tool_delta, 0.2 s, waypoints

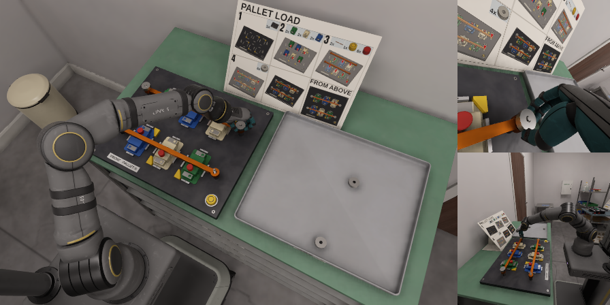R -15 792 475, 0 100 0, 99 0 16, 19, tips 8 24 103, 20 58 105, 4 53 104. Base. Camera 869, -6 90 44, 100 7 0

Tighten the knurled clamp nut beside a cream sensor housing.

R504499500500500500501t500500500i499501500m500501500 B500500500
